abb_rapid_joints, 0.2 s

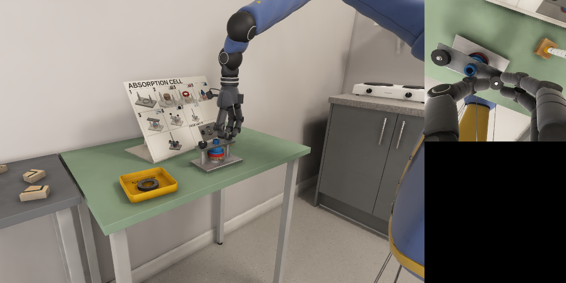R joints 127 18 -126 114 -56 23 -100, 679 -27 86, 0 0 -100, 21 -98 0, 17, tips 0 -20 158, 15 19 160, -15 20 161. Torso joints 547. Base. Camera 169 646 359, 62 -71 -33, -75 -66 1
MoveAbsJ [127.2,18.2,-125.6,113.8,-55.8,23.4,-100.4], vmax, fine, tool0;
g_MoveTo 17.0;
Set_thumb [0.0,-20.1,158.0];
Set_index [15.2,18.8,160.2];
Set_middle [-15.2,20.1,160.5];
Set_torso [547.2];
Set_base [0.0,0.0,0.0];

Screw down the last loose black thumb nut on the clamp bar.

MoveAbsJ [125.3,19.3,-123.0,113.6,-58.8,22.5,-75.1], vmax, fine, tool0;
g_MoveTo 2.5;
Set_thumb [0.0,-2.0,147.0];
Set_index [15.2,1.8,150.2];
Set_middle [-15.2,2.2,150.5];
